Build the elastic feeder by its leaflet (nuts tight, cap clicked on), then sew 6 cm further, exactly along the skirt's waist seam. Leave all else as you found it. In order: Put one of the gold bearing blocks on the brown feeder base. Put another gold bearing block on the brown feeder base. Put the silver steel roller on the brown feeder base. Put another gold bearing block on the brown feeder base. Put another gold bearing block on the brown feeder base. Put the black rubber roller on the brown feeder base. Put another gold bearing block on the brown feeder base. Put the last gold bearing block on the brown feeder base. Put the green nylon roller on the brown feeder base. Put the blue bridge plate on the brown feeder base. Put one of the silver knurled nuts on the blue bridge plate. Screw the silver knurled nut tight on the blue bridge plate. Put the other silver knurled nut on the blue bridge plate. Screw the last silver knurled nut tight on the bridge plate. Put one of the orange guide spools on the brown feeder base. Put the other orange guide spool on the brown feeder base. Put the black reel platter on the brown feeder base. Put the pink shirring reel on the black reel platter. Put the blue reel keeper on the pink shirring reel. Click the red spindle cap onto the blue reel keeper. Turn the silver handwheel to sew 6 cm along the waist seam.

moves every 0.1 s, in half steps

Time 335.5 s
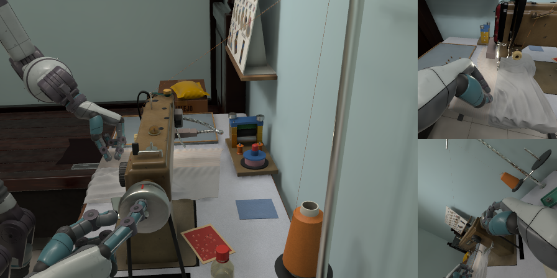C524 R453588378494495600600500506000t544596617i541636649m507550581e346586395 L428625507516587453412491453000t522455653i525429655m509446591e332584616

R500500500
hold
hold
R498498501
hold
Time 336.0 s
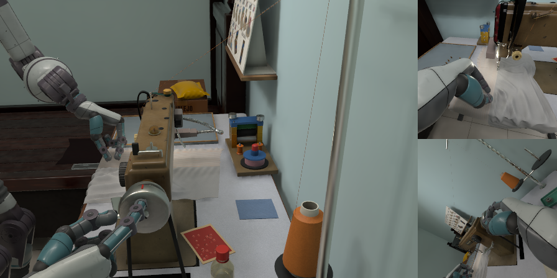C524 R453588378494495600600500506000t544596617i541636649m507550581e346586395 L428624507516587453412491453000t522455653i525429655m509445593e332584616

hold
hold
R499502509 L499516498
R498504520 L499530498
R497504524 L497530499
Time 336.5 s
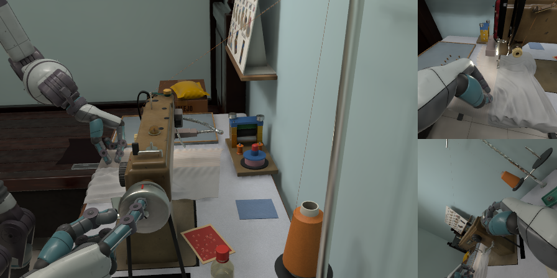C524 R453589380494495600600500506000t544596617i541636649m507550581e345587397 L428628506516587453412491453000t522455653i525429655m509445593e331584616

R499498523502500499500 L497518499
R499498530 L498510501
R499500534i500498501 L500510500i500498500
R502498531 L499510496i499498501
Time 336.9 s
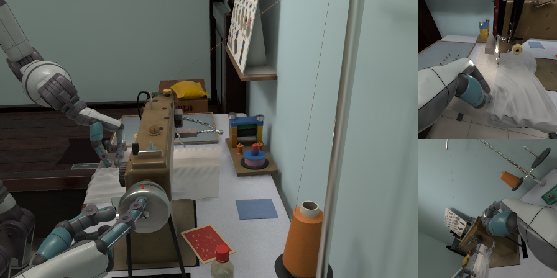C524 R452589382498494600600500502000t544596617i540640648m507550581e342590400 L428629506517587454412492453000t522455653i525430654m509445593e331585615

Ri500494502 L499510490i499497501
Ri500493503 L500510487e507506489
R502498525 L500512487i499496501
L500512487
